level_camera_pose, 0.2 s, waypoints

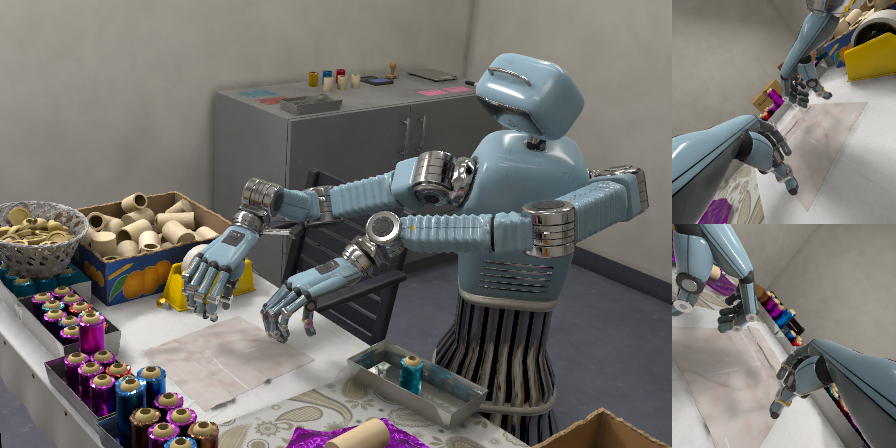R -179 746 1436, -12 99 -3, -39 -7 -92, 44, tips 16 59 128, 25 119 128, 7 119 127, -11 121 123, -28 123 106. L -29 747 1366, -2 100 -8, 92 5 38, 44, tips 16 -59 128, 25 -119 127, 6 -120 127, -11 -121 123, -27 -123 106. Camera 807, 2 36 93, 100 -6 0
R455686609488599497461493408044t500500500i500500500m500500500r500500500l500500500 L493687591498600492592505538044t500500500i500500500m500500500r500500500l500500500

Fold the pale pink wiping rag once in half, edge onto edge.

R457687614493600498449495414044 L493688589499600496587503550044
